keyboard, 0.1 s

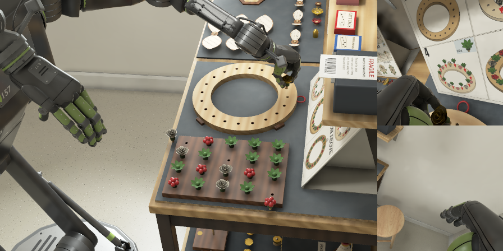R -273 718 803, 0 100 0, 90 0 -43, 96, tips 15 -12 123, 21 106 124, 4 106 125, -13 107 122, -28 104 102. L 171 1126 1371, 3 100 3, -83 4 -55, 5, tips 15 -32 123, 16 -60 124, 7 -44 66, -10 -42 59, -21 -40 54. Base. Camera 1217, -6 68 73, 100 9 0

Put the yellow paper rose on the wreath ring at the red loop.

L> d1 f8 w1 x3
